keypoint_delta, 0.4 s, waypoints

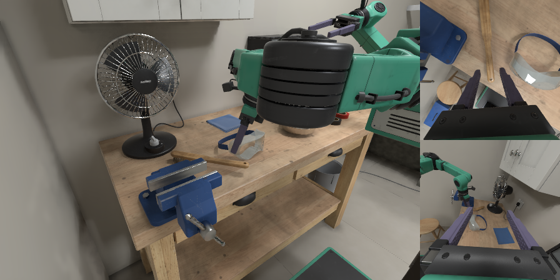R 382 28 829, -92 21 -34, -37 -18 91, 80. L 72 314 555, -27 96 11, 35 -1 94, 45. Camera 414, -1 47 88, 100 3 0

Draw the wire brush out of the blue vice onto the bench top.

R500500500 L509462497500501499500500499
